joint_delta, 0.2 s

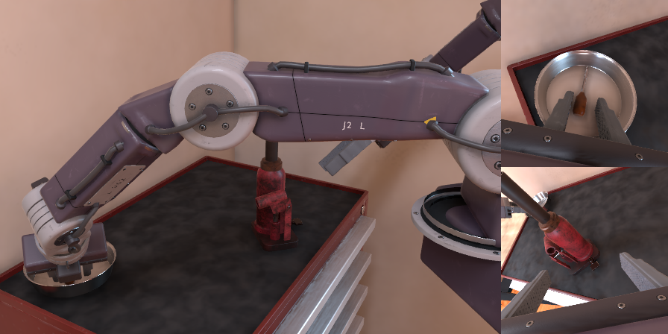R joints -17 64 71 69 50 86, 520 154 132, 3 76 -65, 89 -31 -33, 110. L joints 67 79 55 62 42 71, 429 655 35, 67 6 -74, 8 -100 0, 36. Torso joints 855. Camera -332 567 523, 88 -26 -39, -28 -96 1

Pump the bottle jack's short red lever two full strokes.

R500499502501500498500 L505468544512500489500
